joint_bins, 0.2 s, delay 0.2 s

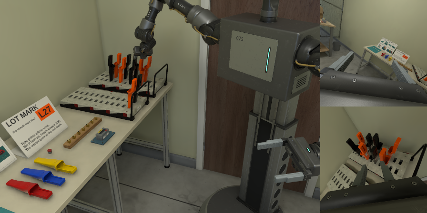R joints -9 119 -52 113 -53 -38 47, 155 -815 281, -17 -78 -60, -94 32 -15, 39. L joints -13 37 29 133 -45 -4 -111, 468 337 336, 84 -53 -7, -52 -84 16, 110. Torso joints 837. Base. Camera 1074 658 871, -51 -71 -49, -80 60 -4

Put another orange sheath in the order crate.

115 117 144 88 114 161 133 90 128 128 128 128 128 128 129 255 127 128 128 128
